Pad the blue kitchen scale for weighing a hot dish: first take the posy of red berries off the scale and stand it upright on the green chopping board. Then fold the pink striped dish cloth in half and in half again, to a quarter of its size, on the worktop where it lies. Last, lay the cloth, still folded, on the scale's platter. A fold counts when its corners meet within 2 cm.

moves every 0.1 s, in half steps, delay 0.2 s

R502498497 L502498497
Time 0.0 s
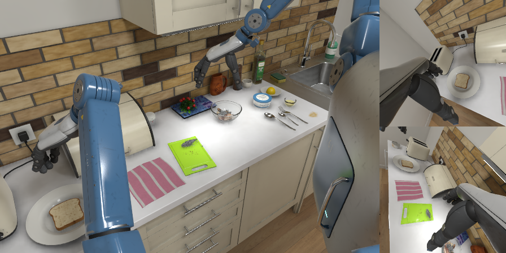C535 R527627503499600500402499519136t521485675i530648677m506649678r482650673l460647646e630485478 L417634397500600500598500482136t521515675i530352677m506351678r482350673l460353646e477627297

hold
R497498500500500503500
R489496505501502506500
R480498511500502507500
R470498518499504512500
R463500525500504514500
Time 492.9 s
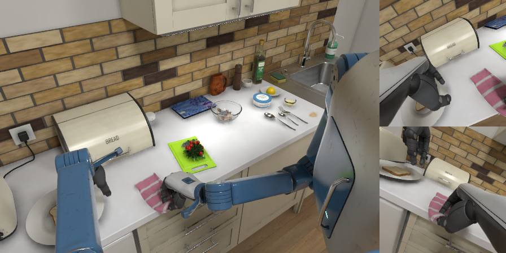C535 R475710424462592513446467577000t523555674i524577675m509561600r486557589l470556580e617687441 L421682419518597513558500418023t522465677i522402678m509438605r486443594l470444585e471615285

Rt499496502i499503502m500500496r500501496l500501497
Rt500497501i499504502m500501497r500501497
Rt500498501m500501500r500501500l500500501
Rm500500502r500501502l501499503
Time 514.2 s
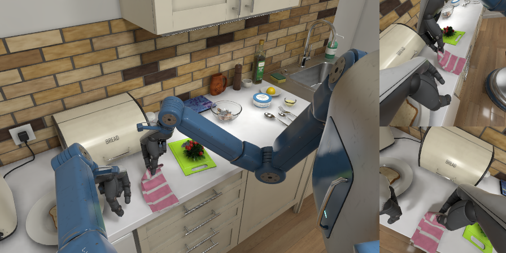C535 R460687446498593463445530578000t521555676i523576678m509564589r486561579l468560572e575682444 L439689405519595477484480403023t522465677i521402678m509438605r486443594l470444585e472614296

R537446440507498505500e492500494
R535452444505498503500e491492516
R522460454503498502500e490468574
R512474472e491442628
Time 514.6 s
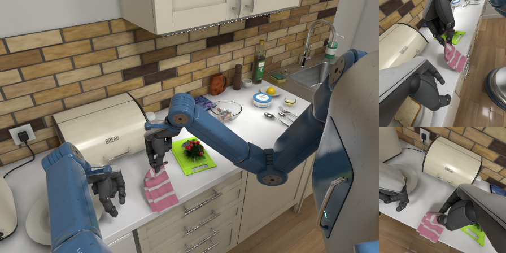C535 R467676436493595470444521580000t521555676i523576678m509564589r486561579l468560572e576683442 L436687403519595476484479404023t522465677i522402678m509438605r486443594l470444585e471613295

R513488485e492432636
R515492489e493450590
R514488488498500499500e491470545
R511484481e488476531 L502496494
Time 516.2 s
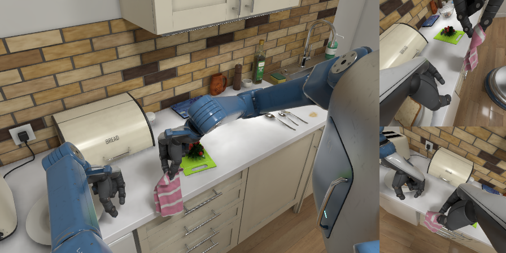C535 R481663415488597477443513581000t521555676i523576678m509564589r486561579l468560572e562642493 L436687403519595476484479404023t522465677i522402678m509438605r486443594l470444585e471613295

hold
R502498497
hold
R502498494
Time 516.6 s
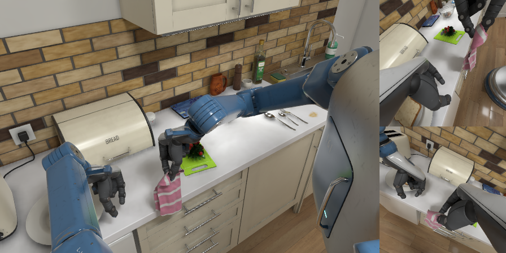C535 R481663415489597476443514581000t521555676i523576678m509564589r486561579l468560572e562642493 L436687403519595476484479404023t522465677i522402678m509438605r486443594l470444585e471613295

hold
hold
hold
R502498497
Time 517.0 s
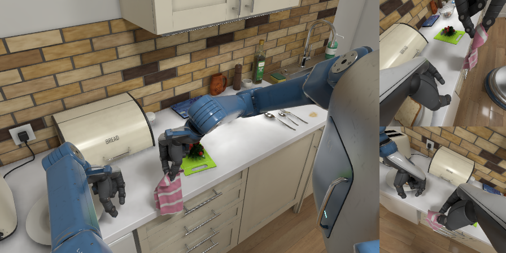C535 R481663415489597476443514581000t521555676i523576678m509564589r486561579l468560572e562642493 L436687403519595476484479404023t522465677i522402678m509438605r486443594l470444585e471613295

hold
hold
hold
hold
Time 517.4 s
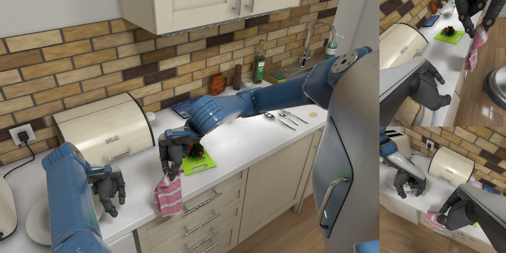C535 R481663415489597476443514581000t521555676i523576678m509564589r486561579l468560572e562642493 L436687403519595476484479404023t522465677i522402678m509438605r486443594l470444585e471613295

hold
hold
hold
hold
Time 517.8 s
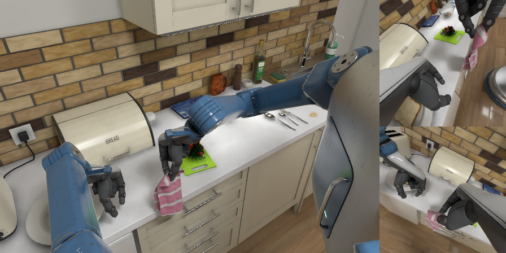C535 R481663415489597476443514581000t521555676i523576678m509564589r486561579l468560572e562642493 L436687403519595476484479404023t522465677i522402678m509438605r486443594l470444585e471613295

hold
hold
hold
hold
hold
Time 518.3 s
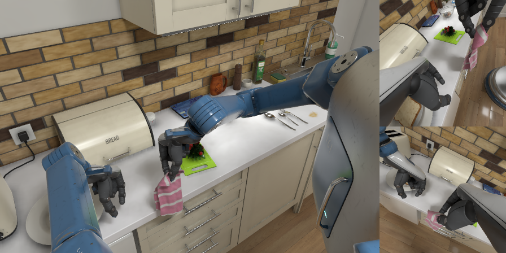C535 R481663415489597476443514581000t521555676i523576678m509564589r486561579l468560572e562642493 L436687403519595476484479404023t522465677i522402678m509438605r486443594l470444585e471613295

hold
hold
hold
hold
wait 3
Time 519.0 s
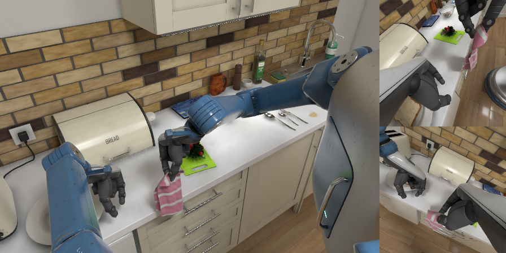C535 R481663415489597476443514581000t521555676i523576678m509564589r486561579l468560572e562642493 L436687403519595476484479404023t522465677i522402678m509438605r486443594l470444585e471613295

hold
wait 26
R507512490e499486509
R510530485e500480514
R509548487502500501500e506490512
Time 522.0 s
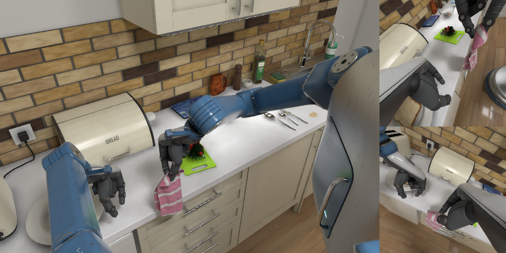C535 R481663414489596476443514581000t521555676i523576678m509564589r486561579l468560572e562642493 L436687403519595476484479404023t522465677i522402678m509438605r486443594l470444585e471613295

R505558493503500502500e517506504
R503562500503500502500
R498558506503500502500
R490546518500500500500
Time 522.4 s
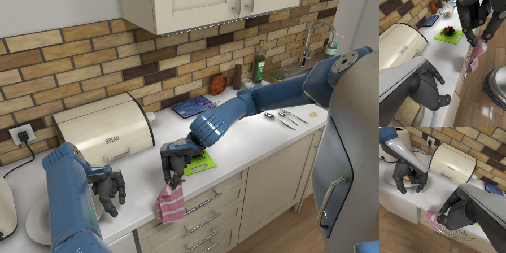C535 R482674413489597478443512581000t521555676i523576678m509564589r486561579l468560572e563640495 L436687403519595476484479404023t522465677i522402678m509438605r486443594l470444585e471613295

R480534532496500499500
R474524540494500498500
R472520544492500497500
R470516543494500498500
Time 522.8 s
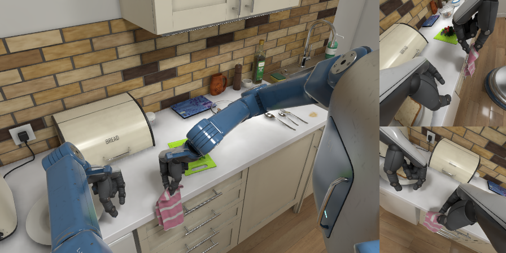C535 R479683417489597477443513581000t521555676i523576678m509564589r486561579l468560572e569641497 L436687403519595476484479404023t522465677i522402678m509438605r486443594l470444585e471613295

R470516543494500498500
R471516541495500497500e508482516
R473516542495502497500
R474514540492502497500e511498505
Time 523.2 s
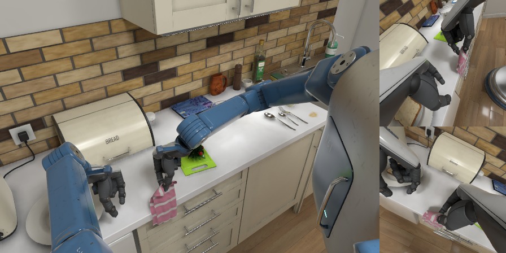C535 R473687426492596472443519580000t521555676i523576678m509564589r486561579l468560572e573638500 L436687403519595476484479404023t522465677i522402678m509438605r486443594l470444585e471613295

R475514539492502497500e512504501
R476514537492500497500
R476514534494500498500
R475514536494500498500
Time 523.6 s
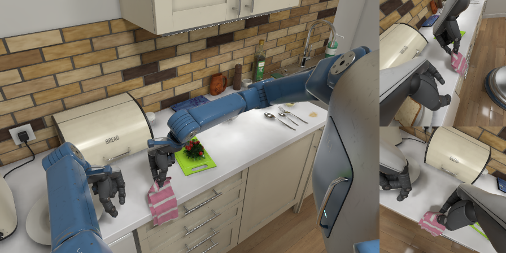C535 R468691434496594467444525579000t521555676i523576678m509564589r486561579l468560572e575637502 L436687403519595476484479404023t522465677i522402678m509438605r486443594l470444585e471613295

R476514534495500497500
R480514532493502495500
R482514526493502495500
R484514526494500498500
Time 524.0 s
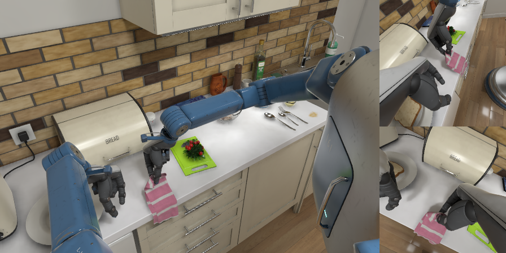C535 R463695441499593463445530578000t521555676i523576678m509564589r486561579l468560572e576635503 L436687403519595476484479404023t522465677i522402678m509438605r486443594l470444585e471613295

R484512523494500498500
R486514524495502497500
R485514521495502497500
R486514520495500497500
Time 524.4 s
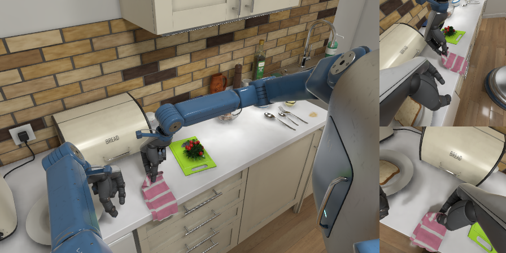C535 R459698446502591458446536576000t521555676i523576678m509564589r486561579l468560572e576635504 L436687403519595476484479404023t522465677i522402678m509438605r486443594l470444585e471613295

R489514519495500497500
R494508513
hold
hold
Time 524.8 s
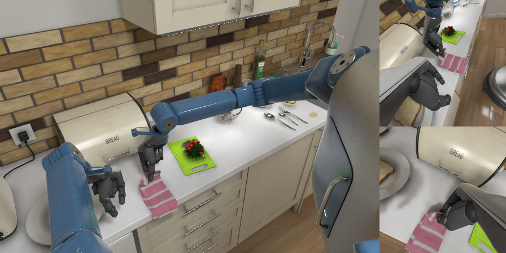C535 R456702450505589455447541575000t521555676i523576678m509564589r486561579l468560572e575635503 L436687403519595476484479404023t522465677i522402678m509438605r486443594l470444585e471613295

R502496497
hold
hold
hold
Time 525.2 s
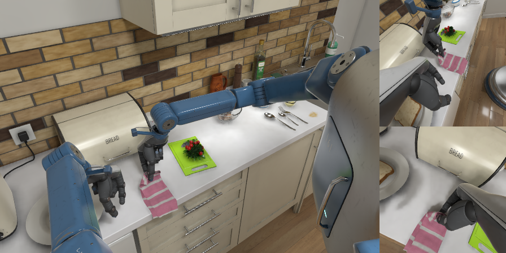C535 R456702450504589455448540575000t521555676i523576678m509564589r486561579l468560572e575635503 L436687403519595476484479404023t522465677i522402678m509438605r486443594l470444585e471613295

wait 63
R495498507 Lt500497500i500504500
R490502515 L504498498t500495500i500506500
R485504521 L512498504502492501500
R485504521 L521502512506482502500t500492499i501509498m500500499r500500499l500500499
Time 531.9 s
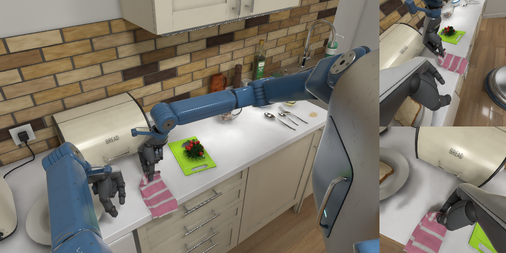C535 R456702451504589455448540575000t521555676i523576678m509564589r486561579l468560572e574635503 L436687403519595476484479404022t522464677i522403678m509438605r486443594l470444585e471613295

R485502521 L531504519509472501500t499500500i500501500m499500500r500500499l500501500e502514470
R488500521 L537506524510466502500t499501500i499498500m500500501r499500500
R488502521 L542504527512464504500m500500501r500500501l501500501
R489500519 L545504529515462503500
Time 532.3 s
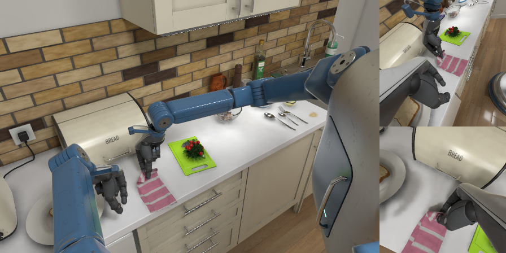C535 R452704455505589455448541575000t521555676i523576678m509564589r486561579l468560572e573635503 L439688406521596481494482402011t522457676i522411677m509438605r486443593l469445584e471614291

R492500511 L545506529515462503500
L544508528515462503500
L545508529513462502500i500499500
L545508529513462502500
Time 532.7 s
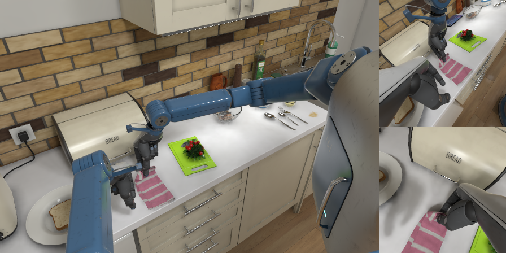C535 R450704459505589455447541575000t521555676i523576678m509564589r486561579l468560572e572635502 L447690413521597494520490403015t521459676i522408678m509438606r486443594l470445585e472618282

L545510529512462504500m499500499
L545508529512466504500e517536500
L543508530510474502500e518536510
L540510530508482503500i501500500e517534521
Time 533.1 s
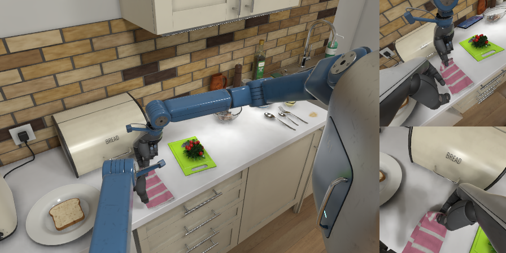C535 R450704459504589455448540575000t521555676i523576678m509564589r486561579l468560572e572635502 L455692420519598508546498411015t521459676i522408678m509438606r486443594l470445585e475624278

L540514533503490502500
L542514534
L541514536m499500500
L541514536
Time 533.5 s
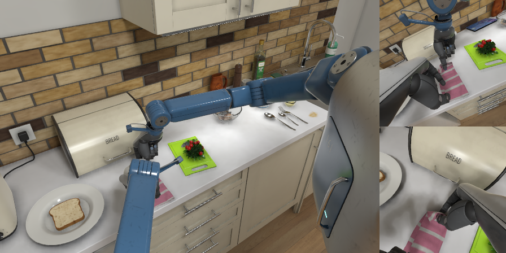C535 R450704459504589455448540575000t521555676i523576678m509564589r486561579l468560572e572635502 L463694427516597516558504419015t521459676i523408678m508438605r486443594l470445585e478630281

L539516535
L541514536m499500500
L536512533
L534510529i500499500e509508536
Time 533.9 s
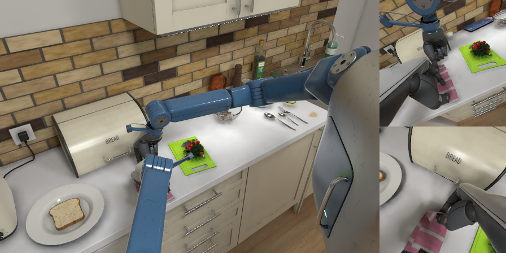C535 R450704459504589455448540575000t521555676i523576678m509564589r486561579l468560572e572635502 L471698435516597516558503419015t521459676i523408678m507438606r486443594l470445585e481635288

L520506517i501499500
R502498497 Lm499501500
Li501499500
L502498497i501499500
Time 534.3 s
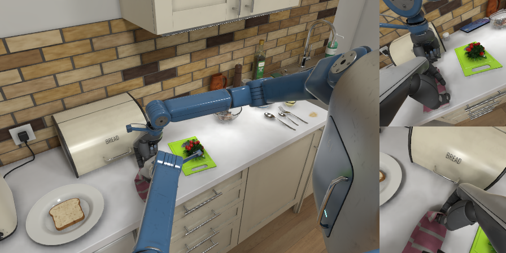C535 R450704459504589455448540575000t521555676i523576678m509564589r486561579l468560572e572635502 L477700441516597516558503418015t521459676i524409678m507438606r486443594l470445585e483637294

Lm499500500
hold
Li501500500
R502496501
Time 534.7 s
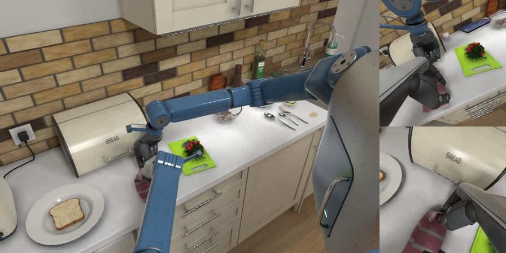C535 R450704459504589455448540575000t521555676i523576678m509564589r486561579l468560572e572635502 L477700441516597516558504419015t521459676i526408678m506438606r486443594l470445585e483637294

hold
Lm499500500
hold
hold
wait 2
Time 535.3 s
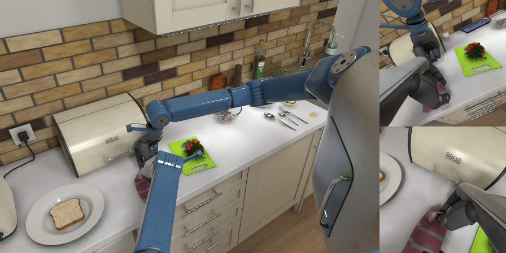C535 R450704460504589455448540575000t521555676i523576678m509564589r486561579l468560572e572635502 L477700441516597516558504419015t521459676i528408678m504438606r486443594l470445585e483637294

hold
Li501500500m499500499
hold
hold
Lm499500500
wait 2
Lm499500500
Li500499500
Lm499500500
Li500499500m499500500
Li501500500
Lm499500500
Lm499500500
Lm499500500
Lm499500500
L500504497497496498500m499500500
L496512495493492495500
L493520495493490495500m499500500
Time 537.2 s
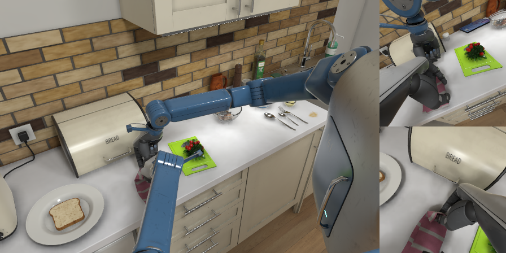C535 R450704460504589455448540575000t521555676i523576678m509564589r486561579l468560572e572635502 L477701441516597516558504419015t521459676i531408678m502438605r486443594l470445585e483637294

L495522494
L498520496498498499500
L497516493
L499512494
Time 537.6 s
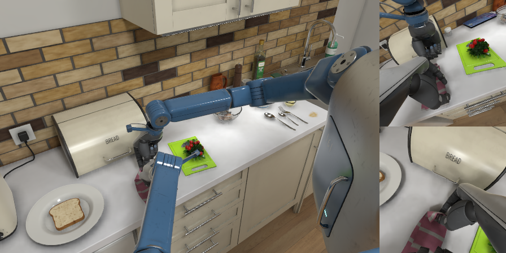C535 R450704460504589455448540575000t521555676i523576678m509564589r486561579l468560572e572635502 L476705440518597513562499422015t521459676i531408678m502438605r486443594l470445585e484638296

L499508494
L498504496i498500500m501500500
L496502495i497500500m502500500
L496500492i496500500m503500500
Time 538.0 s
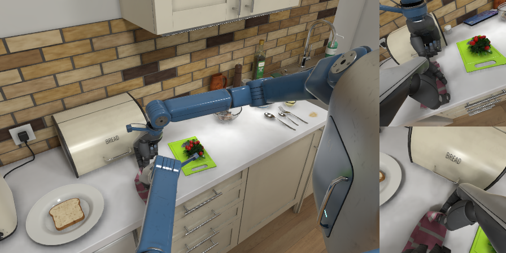C535 R450704460504589455448540575000t521555676i523576678m509564589r486561579l468560572e572635502 L475708440518597513562498422015t521459676i531408678m502438605r486443594l470445585e484639296

L494498491
L494496491t501495499i497501499m502500500r500500499l500500499
L492498490t502481495i499514495m502500497r500500496l500500497
L492498490t503470490i501526491m502500495r500500496l501500496
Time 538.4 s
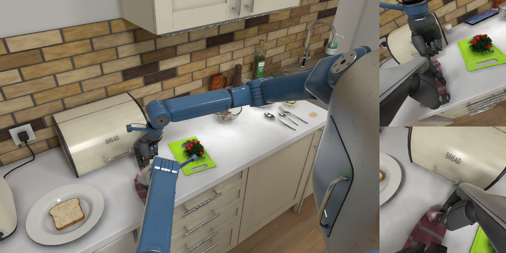C535 R450704460504589455448540575000t521555676i523576678m509564589r486561579l468560572e572635502 L473708439518597513562499422015t521459676i527407678m505439605r486443594l470445585e484639295

L491498491t503473490i502525491m502500495r500500496l501499496
L495496494t501486495i500512496m501500495r500500496l501499496
Lt498520506i495484506m500500503r500500503l500500503
Li496485505m500500503r500500503l500501505
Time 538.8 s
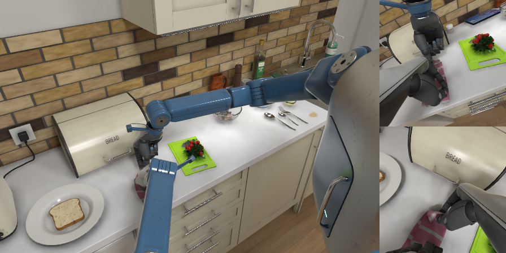C535 R450704460504589455448540575000t521555676i523576678m509564589r486561579l468560572e572635502 L472708437518597513562499422000t523439671i527423673m508439599r486443589l470444580e484639294

Lm500500503r500500503l500501503
Li498496500m501500503r500500502l500500502
hold
Li499499500m500499503
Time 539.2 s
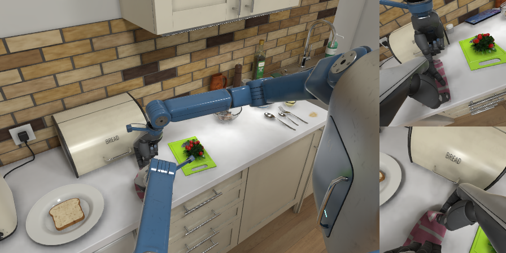C535 R450704460504589455448540575000t521555676i523576678m509564589r486561579l468560572e572635502 L471708437518597513562499422013t521458677i523409678m508439602r486443592l470445584e484639293

hold
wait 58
L502478497
L501456498
L493442495e480470501
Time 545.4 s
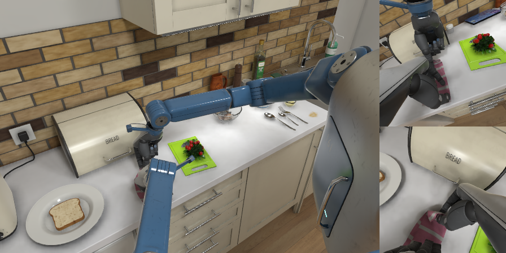C535 R450704460504589455448540575000t521555676i523576678m509564589r486561579l468560572e572635502 L471708437518597513562498422015t521459677i522407678m509438605r486443594l470444585e484639293

L482446487500502500500e477464494
L454454472
L427462461500504500500
L410468451
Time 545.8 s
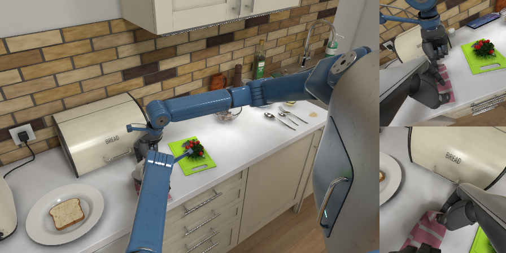C535 R450704460504589455448540575000t521555676i523576678m509564589r486561579l468560572e572635502 L469698436518598513562499421015t521459677i522407678m509438605r486443594l470444585e481634292

R501494496 L408468450
R503472495503500502500 L409468448501502498500e481462472
R506446492507500505500 L410468451503504500500e481462475
R509424491510500507500e495474514 L409468448502504501500
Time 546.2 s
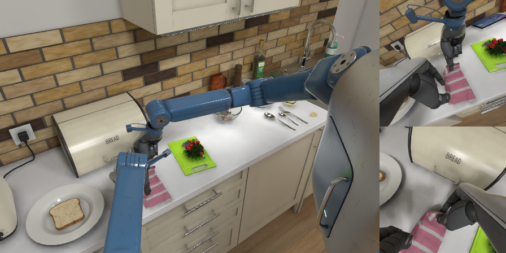C535 R450704459504589455448540575000t521555676i523576678m509564589r486561579l468560572e572635502 L451692427518598512560499420015t521459677i522407678m509438605r486443594l470444585e477627285

R508416489511500508500 L412468451
R507410490513498509500 L427472458502502501500i500501500m499500500
R503410492511498508500 L444480468
R501412496513500506500 L471488482
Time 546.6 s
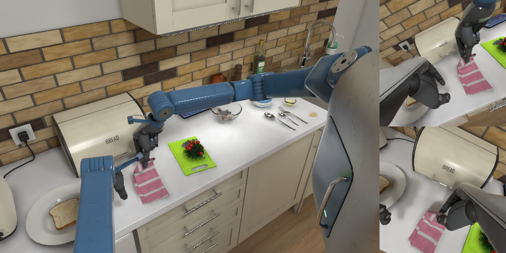C535 R451690459499592462446532578000t521555676i523576678m509564589r486561579l468560572e573631505 L433686418519597513558499419015t521459677i522407678m508438605r486443594l470444585e473620279

R497412500513500506500 Li501500500
R497412505514498508500e480472508 Lm499500500
R492416511513498509500
R484438523515500510500 Lm499500500
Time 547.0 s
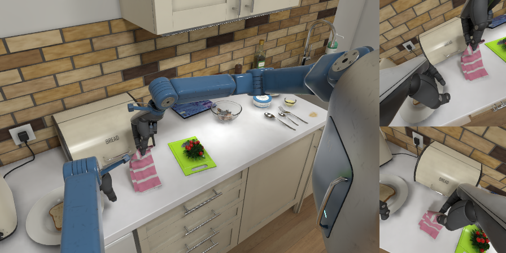C535 R450673459493595470444521580000t521555676i523576678m509564589r486561579l468560572e572626507 L427684415519597513558500418015t521459677i523408678m508438605r486443594l470444585e473618278

R475466536516500511500
R469490544516500511500 Li501500500
R469502544515500510500 Lm499500500
R483516525513500509500 Li501500500
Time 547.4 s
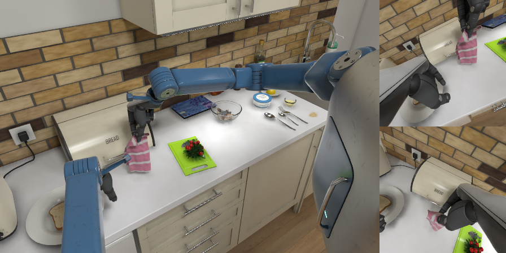C535 R446662466486597481443508582000t521555676i523576678m509564589r486561579l468560572e570621509 L427684415518597513558500418015t521459677i524408678m507438605r486443594l470444585e473618278

R500528500513500509500
R515536479511500508500
R521532471509500509500 Lm499500500
R524528466507500505500
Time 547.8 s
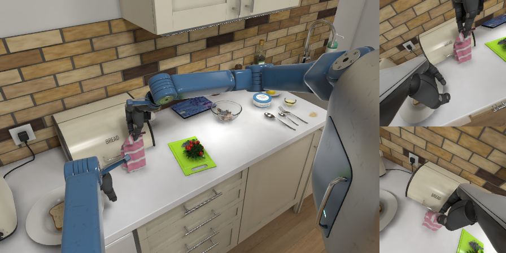C535 R442666471481598489442498582000t521555676i523576678m509564589r486561579l468560572e571622509 L427684415518597513558500418015t521459677i525408678m506438605r486443594l470444585e473618278

R526524462507500505500e500514493
R526522460507500505500 Lm499500500
R528520461507500505500
R528520461505500503500 Li501500500m499500500
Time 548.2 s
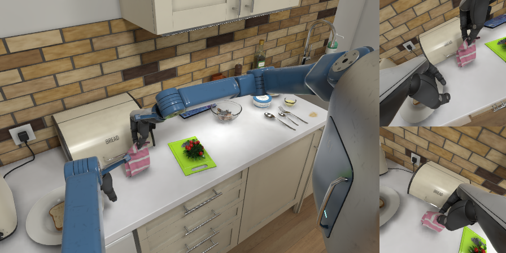C535 R447672464477597494442491581000t521555676i523576678m509564589r486561579l468560572e573626508 L427684415518597513558500418014t521459677i525408678m505438605r486443594l470444585e473618278

R528522461507500505500 Lm499500500
R527524458508500503500
R530528457509500504500 Lm499500500
R529528455508500506500 Li500499500m498500500
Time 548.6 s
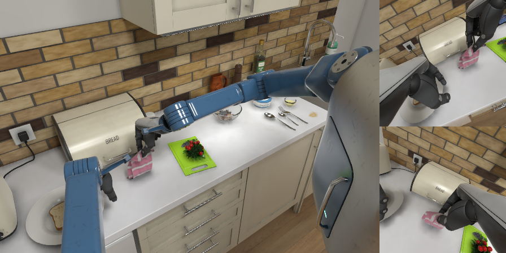C535 R452676457473596498443485581000t521555676i523576678m509564589r486561579l468560572e574629507 L427684415518597513558500418014t521459677i527409678m505438605r486443594l470444585e473618278

R532528454508500506500
R532528454508500506500 Li501499500
R531528456509500504500e492528480 Lm498500500
R527528458509500504500e492526480
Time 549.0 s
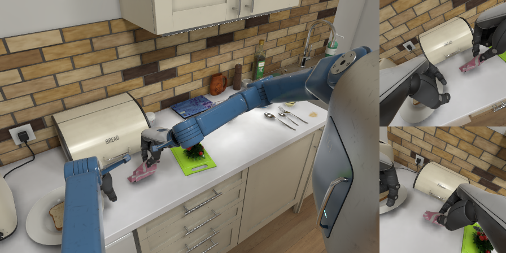C535 R457682449469595504444479580000t521555676i523576678m509564589r486561579l468560572e575635503 L427684415518597513558500418014t521459677i528409678m503438605r486443594l470444585e473618278

R524522463508500503500e493522483 Li500499500
R516514477503500502500 Li500499500m498500500
R507504490
hold
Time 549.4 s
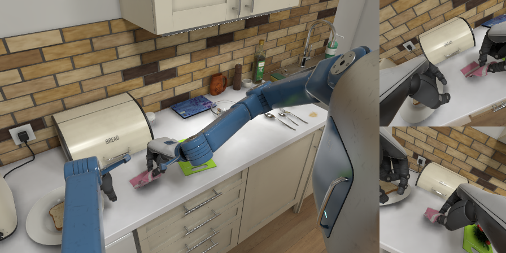C535 R462687442466594509445473579000t521555676i523576678m509564589r486561579l468560572e574640500 L427684415518597513558500418015t521459677i529408678m502438605r486443594l470444585e473618278

Lm499500500
hold
hold
hold
hold
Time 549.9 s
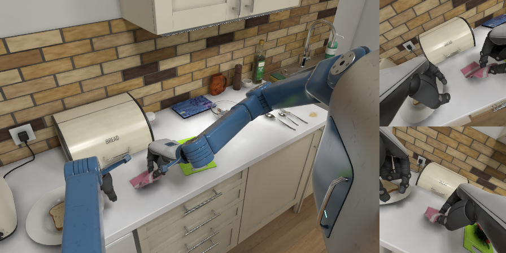C535 R462688442466594509445472579000t521555676i523576678m509564589r486561579l468560572e574641499 L427684415518597513558500418015t521459677i530408678m502438605r486443594l470444585e473618278

Lr499500500
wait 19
R510508485503500502500
R520520472507500505500
R528530461510500507500
R528530461510500507500
R529532459510500507500
